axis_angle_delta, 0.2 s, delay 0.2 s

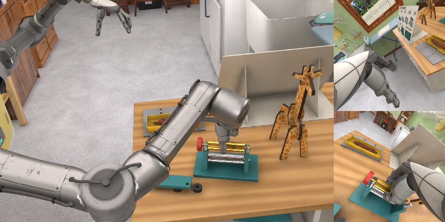R 759 -123 88, -4 2 -100, 38 93 0, 21, tips 15 31 134, 25 68 136, 7 69 135, -11 47 60. L 490 464 266, 0 0 -100, -100 0 0, 104, tips 9 10 133, 25 -112 135, 6 -113 135, -11 -113 131. Camera 510 -903 758, 10 83 -55, 98 -17 -8

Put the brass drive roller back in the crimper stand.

right position: -0.1 0.0 -0.8; gripper: 0.6; thumb: 0.0 2.6 -0.9; index: -0.2 -1.4 -0.5; middle: -0.1 -1.0 -0.4; ring: 0.0 0.0 0.0
left position: 0.0 0.0 0.0
